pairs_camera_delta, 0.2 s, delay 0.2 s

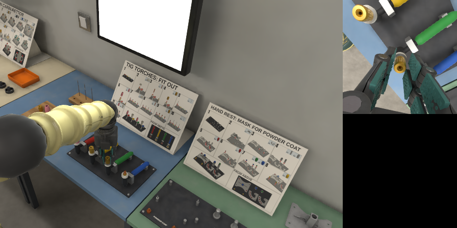R -250 168 1166, -10 76 64, 99 3 13, 24. Base. Camera 1026, 10 -76 -64

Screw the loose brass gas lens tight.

position x=+0 y=+0 z=+0 grip=-24 | base forward=+0 left=+0 turn_left=+0.0
